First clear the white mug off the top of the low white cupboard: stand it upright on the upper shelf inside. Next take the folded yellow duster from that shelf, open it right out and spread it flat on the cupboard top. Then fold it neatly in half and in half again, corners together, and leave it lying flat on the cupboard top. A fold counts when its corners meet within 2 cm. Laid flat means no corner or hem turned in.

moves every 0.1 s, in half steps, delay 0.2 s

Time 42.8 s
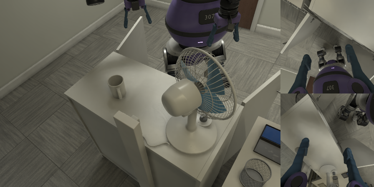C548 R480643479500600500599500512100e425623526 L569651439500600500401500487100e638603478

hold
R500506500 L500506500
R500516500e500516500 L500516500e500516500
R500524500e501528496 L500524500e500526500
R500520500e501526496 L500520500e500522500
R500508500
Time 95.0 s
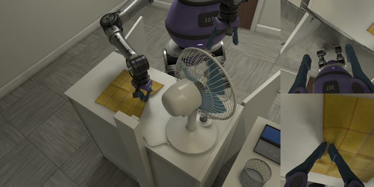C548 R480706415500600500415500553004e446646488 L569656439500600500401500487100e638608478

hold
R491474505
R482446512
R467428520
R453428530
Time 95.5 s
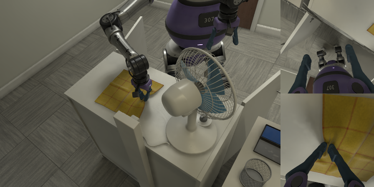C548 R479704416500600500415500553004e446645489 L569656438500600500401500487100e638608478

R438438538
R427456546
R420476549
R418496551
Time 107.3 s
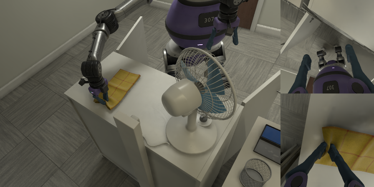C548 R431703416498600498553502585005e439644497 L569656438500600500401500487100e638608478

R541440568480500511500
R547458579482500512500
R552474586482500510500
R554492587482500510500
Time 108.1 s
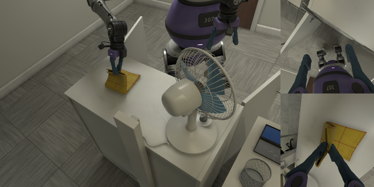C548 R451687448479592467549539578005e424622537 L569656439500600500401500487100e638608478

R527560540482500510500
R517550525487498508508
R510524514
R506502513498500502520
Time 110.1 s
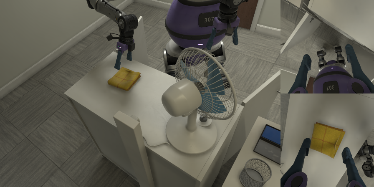C548 R455682456474596493550520584097e426630525 L569656439500600500401500487100e638608478

R495496493508502501500
hold
R500500500
hold
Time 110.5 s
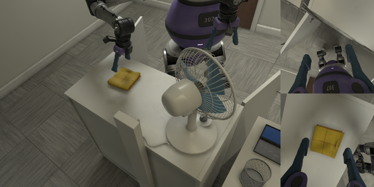C548 R453681453474597503552511585100e427632520 L569656438500600500401500487100e638608478

hold
hold
R500500500
hold
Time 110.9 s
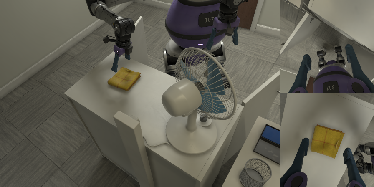C548 R454681454474597503552511585100e427632520 L569656438500600500401500487100e638608478

hold
hold
hold
hold
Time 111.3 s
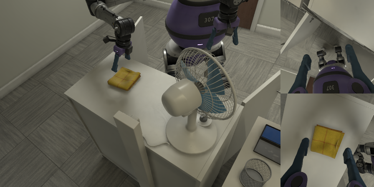C548 R454681454474597503552511585100e427632520 L569656439500600500401500487100e638608478

hold
hold
hold
hold
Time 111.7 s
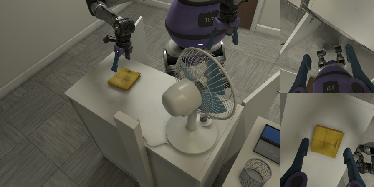C548 R454681454474597503552511585100e427632520 L569656439500600500401500487100e638608478

done
